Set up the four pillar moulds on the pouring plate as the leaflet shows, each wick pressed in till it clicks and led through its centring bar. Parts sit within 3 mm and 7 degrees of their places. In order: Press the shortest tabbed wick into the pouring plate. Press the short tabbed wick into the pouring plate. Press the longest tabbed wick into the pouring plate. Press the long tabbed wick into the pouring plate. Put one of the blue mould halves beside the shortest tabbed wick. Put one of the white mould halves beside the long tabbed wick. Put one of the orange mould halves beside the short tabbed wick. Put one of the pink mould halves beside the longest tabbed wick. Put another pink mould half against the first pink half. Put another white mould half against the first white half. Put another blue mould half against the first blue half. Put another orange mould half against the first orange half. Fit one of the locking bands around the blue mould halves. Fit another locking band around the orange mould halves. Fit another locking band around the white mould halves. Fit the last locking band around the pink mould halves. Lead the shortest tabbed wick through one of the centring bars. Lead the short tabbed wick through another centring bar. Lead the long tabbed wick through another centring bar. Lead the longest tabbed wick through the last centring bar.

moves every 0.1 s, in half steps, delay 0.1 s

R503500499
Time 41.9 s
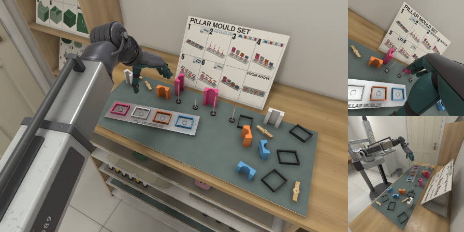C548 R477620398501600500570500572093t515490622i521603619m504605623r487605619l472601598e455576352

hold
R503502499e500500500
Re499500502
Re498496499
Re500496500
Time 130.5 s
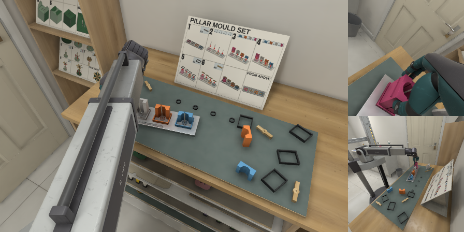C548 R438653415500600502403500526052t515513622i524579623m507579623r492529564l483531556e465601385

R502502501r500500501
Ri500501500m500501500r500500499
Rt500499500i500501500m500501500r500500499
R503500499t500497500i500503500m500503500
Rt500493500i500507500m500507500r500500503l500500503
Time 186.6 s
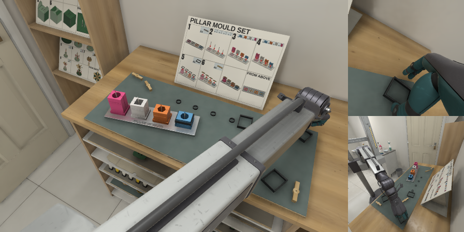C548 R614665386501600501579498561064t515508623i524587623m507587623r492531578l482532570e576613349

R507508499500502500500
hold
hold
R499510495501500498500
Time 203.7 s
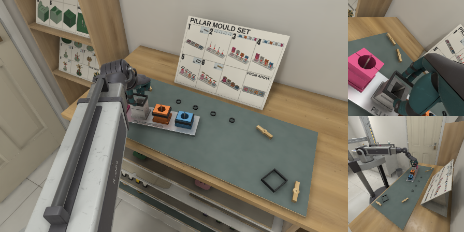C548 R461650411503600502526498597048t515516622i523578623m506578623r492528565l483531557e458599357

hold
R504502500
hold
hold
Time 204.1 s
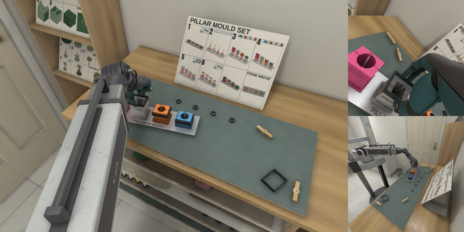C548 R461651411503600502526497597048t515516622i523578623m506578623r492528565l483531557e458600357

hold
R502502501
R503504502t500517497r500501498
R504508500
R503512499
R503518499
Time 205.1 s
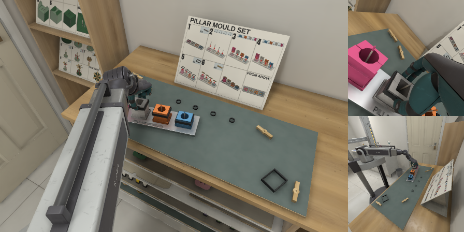C548 R461656411503600502526497597048t514516622i523578623m506578623r492529564l483531557e458604358

hold
Rt500513498i500495500m500492498
Rt500504500i500498500m500497500r500500499l501500500
Rt500499500i500501500m500501500r500500501l500500501
Rr499500500l500500501
Ri500501500m500501500r500500499l500500501
Rt500499500i500501500m500501500r500500499l500500499
Rt500497500i500503500m500503500
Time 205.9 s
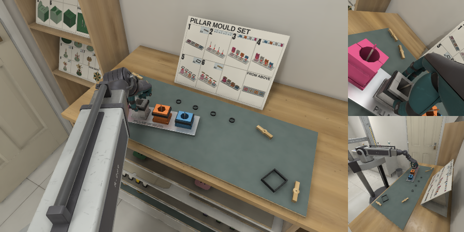C548 R461656411503600502526497597052t514514622i524580623m506580623r492529565l483531557e458604358

Rt500494500i500506500m500507500r500500503l500500504
Ri500506500m500506500r499501507
Rt501498500m500503500r499501505l500501507
R502496501i500501500r499500503l500499506
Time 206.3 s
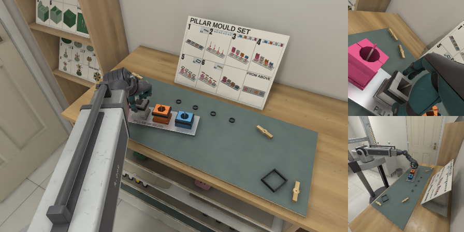C548 R461656411503600502526497597063t514508622i524587623m506586623r492529570l483531561e458604358

R504478500500498500500i500499500r500501503l500500506
R515460497500496500500r500501503l500500505
R552460486499488502500r500501503l500501504
R591472474499480502500t500499500i500501500m500501500r500501503
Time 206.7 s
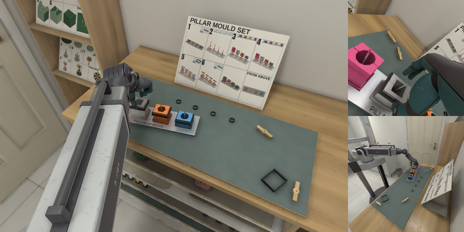C548 R465650410503600502522498598062t515509622i524586623m506586623r492531575l482531567e462599356

R617488465499474502500r500501503l500501502
R624500460500472500500l500501502
R623508457500472500500l500501502
R621510454500474500500l500501502
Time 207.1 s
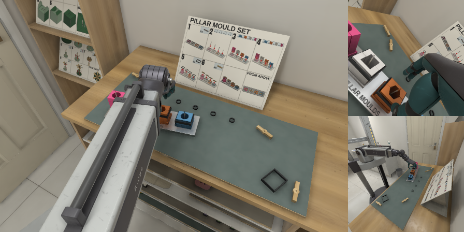C548 R490649402502600502503498600064t515508622i524587623m506587623r492532578l482532569e486598349

R618510450500474500500
R618508445500474500500
R617508440498476499500
R616510437498476499500
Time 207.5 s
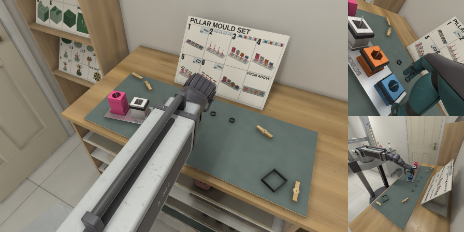C548 R514651391501600503485497599064t515508622i524587623m506587623r492532578l482532570e510600341

R611510434497476501500
R609510431497476501500
R608510428498478499500
R604510426498480499500
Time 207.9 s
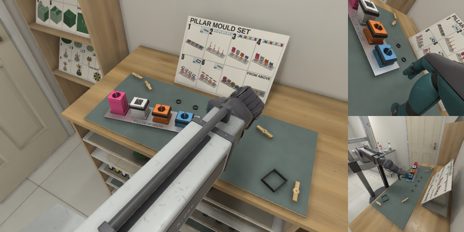C548 R536653377501600503468497595064t515508622i524587623m506587623r492532578l482532570e532602332

R602510422498480499500
R599510418497480501500
R597510415497480501500
R595512414496480500500
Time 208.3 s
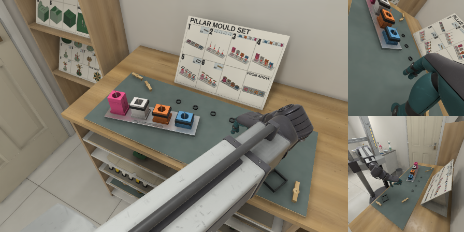C548 R557655360500600503455497589064t515508622i524587623m506587623r492532578l482532570e553604320

R589516413497482498500
R582522416498484499500
R566534429497488501500
R549544447496490500500
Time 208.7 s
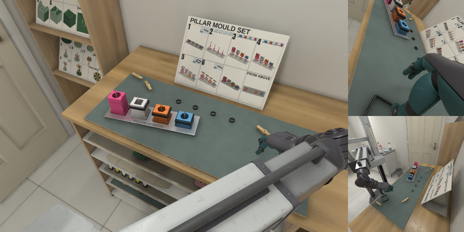C548 R573660343499600503445497583064t515508622i524587623m506587623r492532578l482532570e570608309

R527540469
R512532486
R504518498
hold
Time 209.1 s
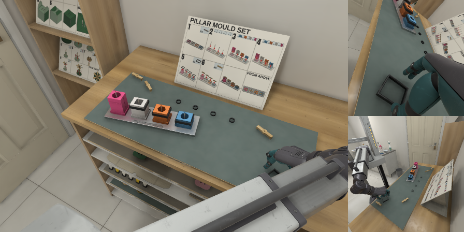C548 R577666339500600502443498582064t515508622i524587623m506587623r492532578l482532570e574613306

hold
hold
R498512499500498500500
R497522498499498502500t500502500i500502500m500498500
R497526498t500505500i500499500m500495500
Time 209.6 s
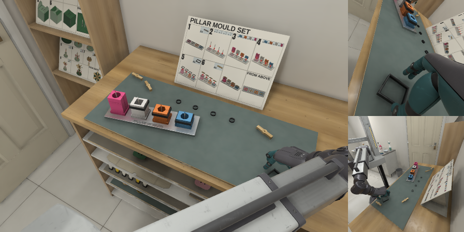C548 R577668339500600502442499581064t515508622i524587623m506587623r492532578l482532570e574615306

R500522500t500508500i500495500m500491500
R500516500t500510500i500491500m500490500
R500512500t500508500i500491500m500495500
Rt500495500i500491500m500499500
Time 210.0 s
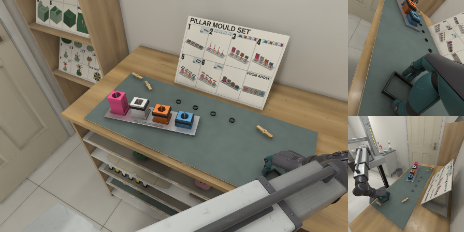C548 R576672339499600501442498582050t515515622i524581623m506579623r492532578l482532570e574618306

Rt501501500i500503500m500495499r500499499l501500499
R502504501t501510498i499501500m500492498r500499496l501499496
Rt501519497i499499500m500491498l502499496
Rt501517497i499495500r500499496l502499496
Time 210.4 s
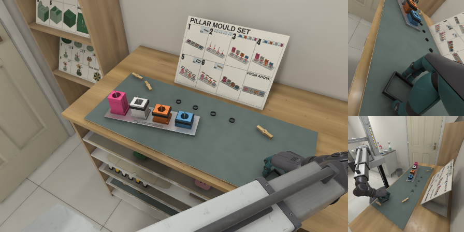C548 R576672339499600501442499582050t516514622i523580623m506577623r492531576l482532568e574618306

Rt500518496i500493499m500488497r500499496l502500496
Rr500499496l501499496
R500500500r500499496l501499496
R502494501t500517497m500488497r500499496l500499496
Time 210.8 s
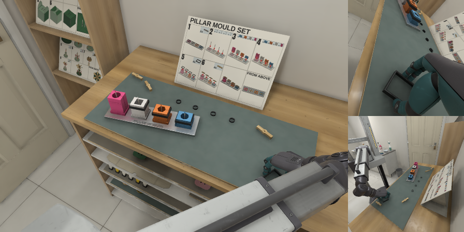C548 R576672338499600501442499582048t516515622i523578623m506578623r492530571l484530562e574618306

R502484501r500499496
R502472501r500499496l500500498
R500466500r500499496l501501498
R502470501
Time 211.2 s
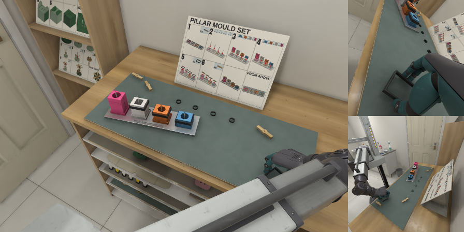C548 R576667339499600501442499581048t516515622i523578623m506577623r492528567l483530558e574614306

R502480501
R502488501r500500497l500500499
hold
hold
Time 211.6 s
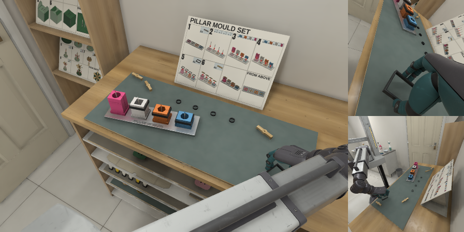C548 R576664339499600501442499582048t516515622i523578623m506577623r492528565l483531556e574611306

hold
R491496516500504500500
R476492535500510500500
R450484555500516500500
R426480569500522500500
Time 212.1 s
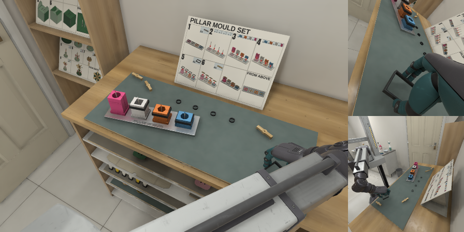C548 R573663343499600501446499584048t516515622i523578623m506577623r492528564l483531556e568610310

R411476576501524498500
R404474579501524498500
R401474582503524499500
R398474582502524501500
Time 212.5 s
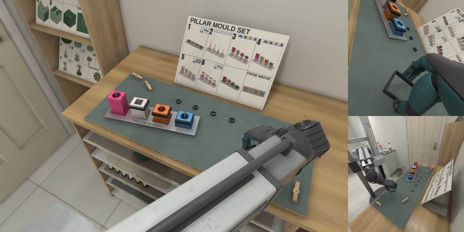C548 R554658359500600501461500592048t516515622i523578623m506577623r492528564l483531556e546605320

R394474580502524501500
R392474581503522499500
R387476581503522499500
R386476580503522499500
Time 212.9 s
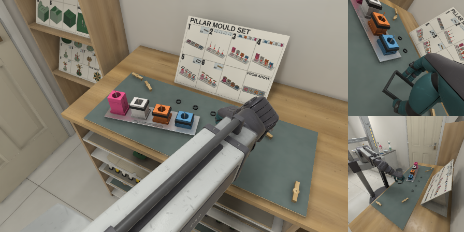C548 R532653376501600501476499597048t516515622i523578623m506577623r492528564l483531556e523600331

R383474576500522500500
R380474574500520500500
R377474570502520501500
R376474568503518499500
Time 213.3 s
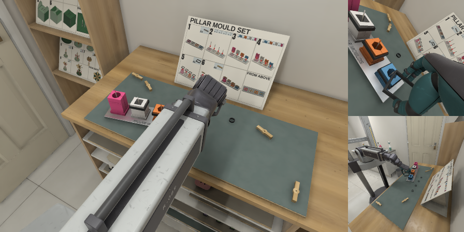C548 R507648391502600500492500600048t516515622i523578623m506577623r492528564l483531556e499596342

R377474563503518499500
R376474560502518501500
R379476555502518501500
R383476553502518501500
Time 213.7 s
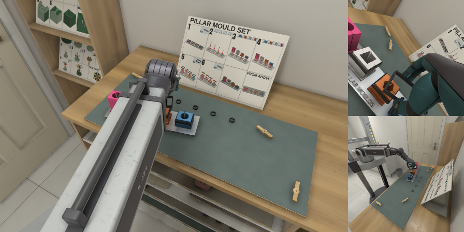C548 R480642404503600500505500600048t516515622i523578623m506577623r492528564l483531556e475592352

R383474551502516501500
R384476549499516502500
R387488544499516502500
R395500539502514501500
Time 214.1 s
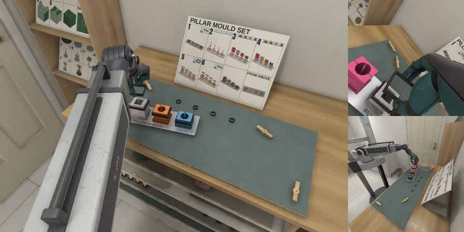C548 R455638415503600500518500598048t516515622i523578623m506577623r492528564l483531556e452588363

R415518528502510501500
R441534515502508501500
R472540496
R493532484
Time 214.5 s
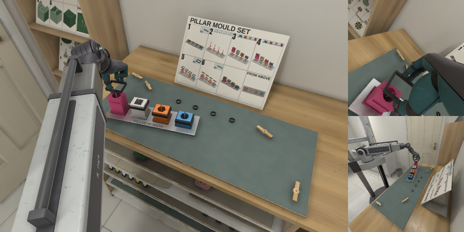C548 R439642419503600500525499597048t516515622i523578623m506577623r492528564l483531556e440593366

R501518487
hold
R503500499
hold
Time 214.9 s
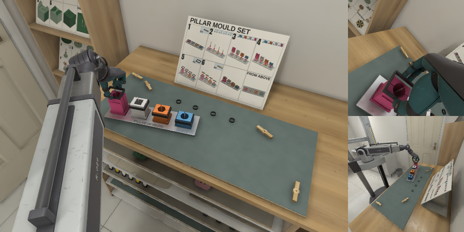C548 R438646417503600501525499597048t516515622i523578623m506577623r492528564l483531556e439595364

hold
hold
R504498500
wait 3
R508504502
R510508503
R508508502499500502500
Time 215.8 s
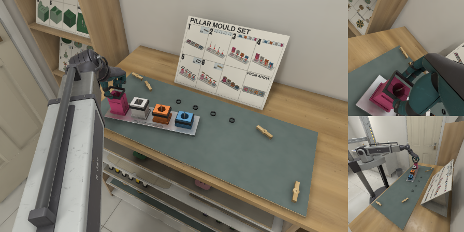C548 R439646418503600501525499597048t516515622i523578623m506577623r492528564l483531556e440596365

R504504500
R504502500
hold
hold
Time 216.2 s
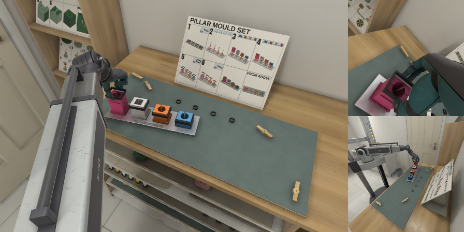C548 R440647418502600500525499597048t516515622i523578623m506577623r492528564l483531556e441596365

hold
R502500501501502498500
R499504502
R500508500499500497500
R503512499
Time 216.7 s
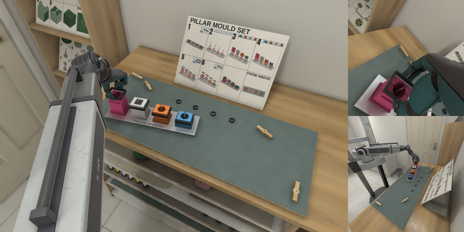C548 R439648418503600500526499597048t516515622i523578623m506577623r492528564l483531556e440597365

R503516499500500500500
R502520501
R502518501
R503512499
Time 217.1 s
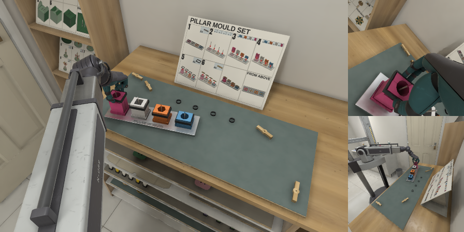C548 R439652418504600500526499597048t515515622i523578623m506577623r492528564l483531556e440600365

R503506499
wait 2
Rt500509499i500497500m500494499
Rt500501500i500501500m500501500r500500499
Rt500499500r500500499
Ri500501500m500501500r499500500
Rt500499500i500501500r499500500
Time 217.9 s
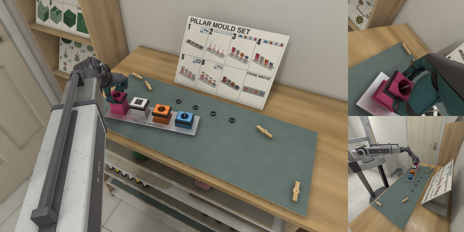C548 R439653418503600500526499597052t515513622i524580623m506579623r492528565l483531556e440601365

Rt500499500m500501500r501500500
Rt500495500i500505500m500505500r500500501l500500501
Rt500493500i500506500m500507500r500501505l500500505
Rt500496500r499501505l500499507
Rt499500500r499503507l499501507
R503488502t500502500r499502507l500501505
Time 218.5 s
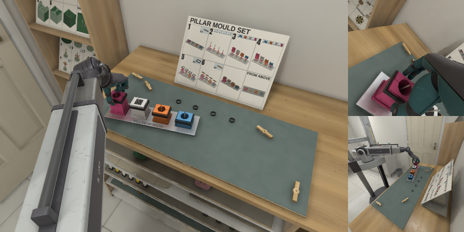C548 R439653418503600500526499597064t515507622i524585623m506586623r492529570l483530561e440601365

R503466506r499502506
R523448504r500501503l500501502
R556438495500502500500r500501502l499501506
R588448483500504500500
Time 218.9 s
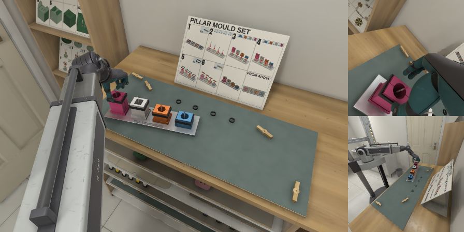C548 R442645418503600500526499597062t515509622i524586623m506586623r491531576l483532566e444593365

R611474476499506502500r500500501l500501504
R622498471499506502500
R624512467500506500500
R625518463500506500500
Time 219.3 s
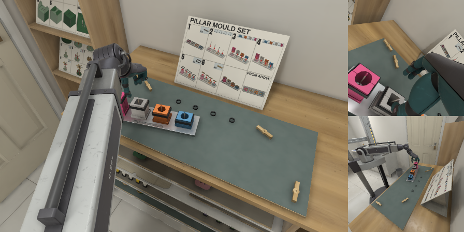C548 R465641413502600500529499596062t515509622i524586623m506586623r491532578l482532570e463592359

R622518459500506500500
R621518456
R621518454500504500500
R623520450500506500500
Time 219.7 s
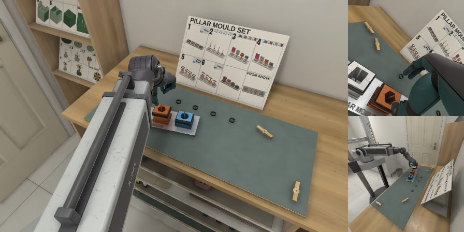C548 R490645405502600500532499595062t515509622i524586623m506586623r491532578l482532570e482595351

R622518447500506500500
R622518443498506499500
R620520439
R616520437500504500500
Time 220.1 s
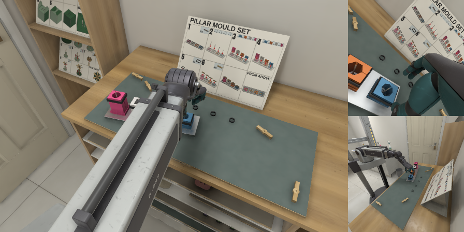C548 R515649393501600500536500593062t515509622i524586623m506586623r491532578l482532570e501598341

R615518435500506500500
R616518430
R612520428498504499500
R610520424498506499500
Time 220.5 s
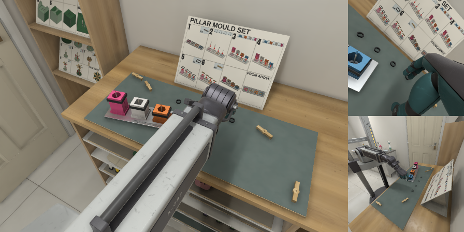C548 R538653380501600500538499592062t515509622i524586623m506586623r491532578l482532570e520601330

R607518421
R604518419500504500500
R601520415500504500500
R598520413498504499500
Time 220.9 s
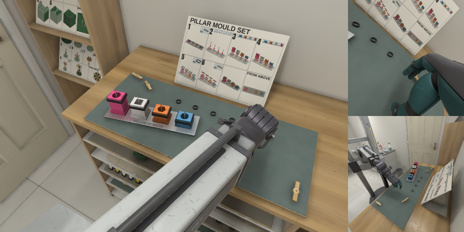C548 R560657363500600501541499591062t515509622i524586623m506586623r491532578l482532570e536604317

R594520411498504499500
R591520409498504499500
R586520409498504499500
R574518418498504499500
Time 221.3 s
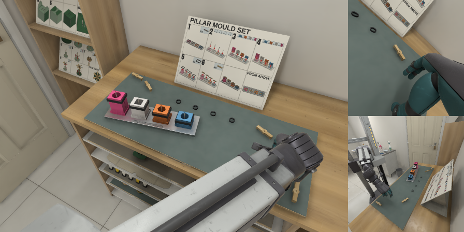C548 R580661344500600501543499590062t515509622i524586623m506586623r491532578l482532570e552608302

R560518431
R540518447
R520520465498502499500
R505516482
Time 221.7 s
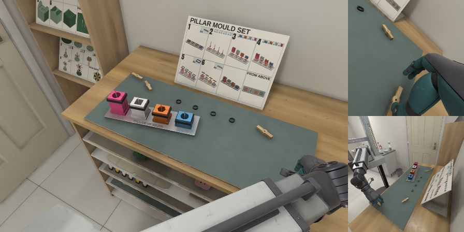C548 R590665331500600500545499589062t515509622i524586623m506586623r491532578l482532570e559611293

R501508494
hold
hold
hold
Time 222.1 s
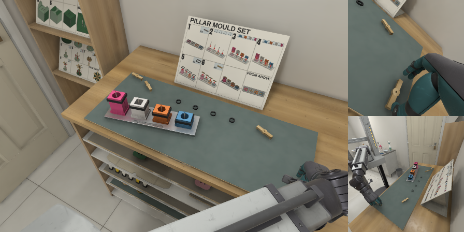C548 R591666329501600500545500589062t515509622i524586623m506586623r491532578l482532570e559612293

hold
hold
R499502502
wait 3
Rt500499500i500501500m500499500
Rt499495500i498506499m499489498
Rt499489501i495512498m498475492
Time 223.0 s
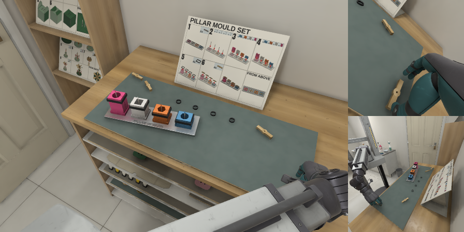C548 R590666329501600500545500589063t515509622i524586623m506586623r491532578l482532570e558612293

Rt500484500i494515496m499462479
Rt500486500i494512497m501465472
hold
Rt500496499m501491489
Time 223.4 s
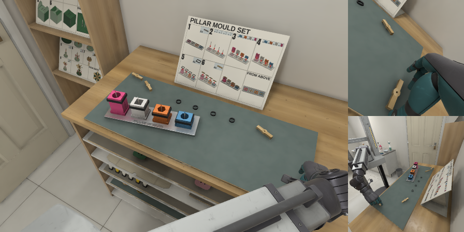C548 R590666329501600500545500589066t515492623i517602619m505544599r491532578l482532570e558612293

Rm500495492
Rm500497493
R500502500t500503500i500497501
R501506498t500506500i500496501m500499498
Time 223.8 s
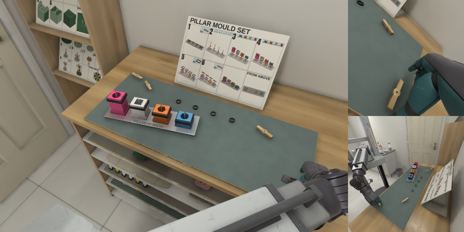C548 R590666329501600500545500589065t515490622i516603619m506537588r491532578l482532570e558612293

R501508498i500496501
R501510498t500505500
R499510497502498501500t500505500
R499512497
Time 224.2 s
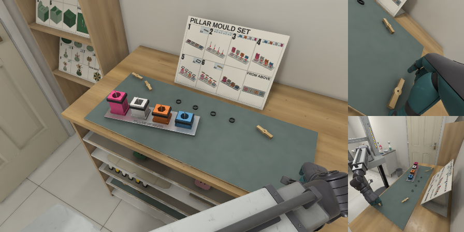C548 R590668329501600500545500589056t515497622i516599620m506536587r491532578l482532570e558613292

R501512498
R502510501
R502510501t500504500i500501500
R500510500t500507500i500504499
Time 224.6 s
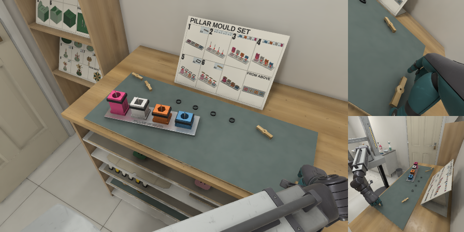C548 R590670328500600501545499590053t515500622i516599620m506536587r491532578l482532570e558615292

R500510500t500510500i500504499
R502510501t500510500
R502508501t500501500i500496501m500500499
Rt500495500i500499500
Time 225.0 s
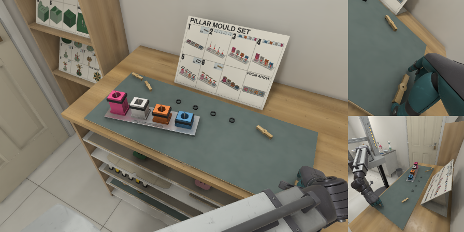C548 R590672328500600501545499589044t515511622i516603619m506536587r491532578l482532570e558617292

Rt500497500i500497501
Rt500502500i500496501
Rt500507500i500492502m500500501
Ri500492502
